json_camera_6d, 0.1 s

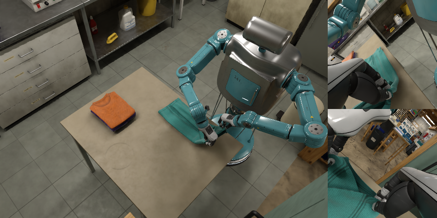R 245 180 1423, -2 58 82, 67 62 -42, 0, tips 15 31 124, 21 45 124, 4 45 125. L 347 99 1479, -2 58 82, 76 54 -36, 0, tips 15 -38 125, 22 -52 126, 4 -52 125. Base. Camera 1381, 2 -57 -82
{"right": {"position": [0.245, 0.180, 1.423], "rotation": [0.746, -0.534, 0.397, 0.665, 0.616, -0.421], "gripper": 0.000, "thumb": [0.015, 0.031, 0.124], "index": [0.021, 0.045, 0.124], "middle": [0.004, 0.045, 0.125]}, "left": {"position": [0.347, 0.099, 1.479], "rotation": [0.652, -0.613, 0.447, 0.758, 0.541, -0.364], "gripper": 0.000, "thumb": [0.015, -0.038, 0.125], "index": [0.022, -0.052, 0.126], "middle": [0.004, -0.052, 0.125]}, "base": [0.000, 0.000, 0.000]}

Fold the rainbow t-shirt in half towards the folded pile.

{"right": {"position": [0.232, 0.160, 1.417], "rotation": [0.729, -0.553, 0.404, 0.684, 0.607, -0.404], "gripper": 0.000, "thumb": [0.018, 0.062, 0.111], "index": [0.018, 0.027, 0.114], "middle": [0.005, 0.036, 0.120]}, "left": {"position": [0.335, 0.080, 1.472], "rotation": [0.665, -0.603, 0.440, 0.747, 0.553, -0.371], "gripper": 0.000, "thumb": [0.020, -0.072, 0.109], "index": [0.018, -0.028, 0.115], "middle": [0.005, -0.043, 0.120]}, "base": [0.000, 0.000, 0.000]}
